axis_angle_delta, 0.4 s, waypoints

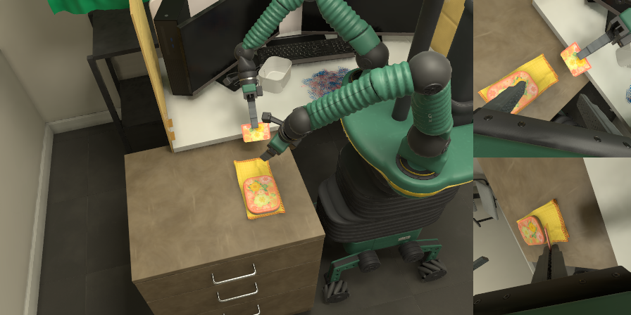R 488 -166 94, 4 70 -71, -15 -70 -70, 3. L 463 23 182, 17 -50 -85, -75 -62 22, 99. Base. Camera 671 887 1176, -6 -65 -76, -98 19 -8

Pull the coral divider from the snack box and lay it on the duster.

right position: 3.2 7.1 -4.4; rotation: 0.86 -0.30 0.42 14.0; gripper: 0.0
left position: -4.2 13.7 0.8; rotation: 0.61 0.26 0.75 23.9
base: 0.0 0.0 0.0
